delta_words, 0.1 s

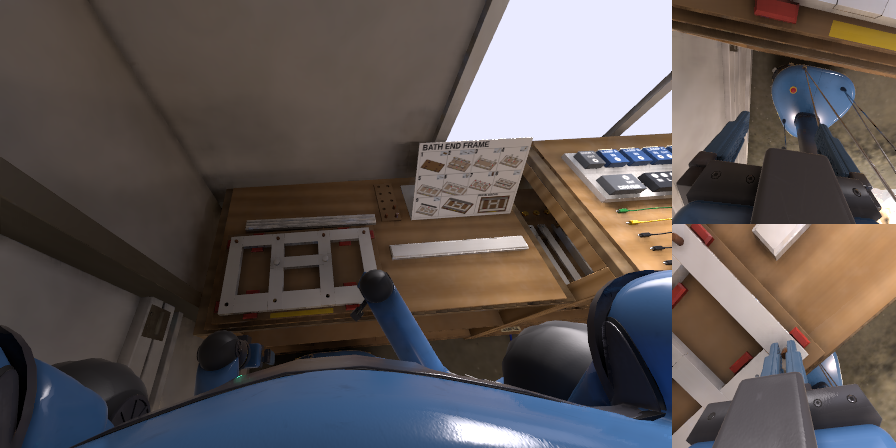R 127 743 256, 16 94 30, 88 0 -48, 11. L -230 757 57, 0 100 0, 100 0 8, 94. Base. Head -4 56. Camera 1621, 0 83 56, 100 0 0

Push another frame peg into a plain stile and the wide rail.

R right 1 down 4 close 11 L right 0 B500500500
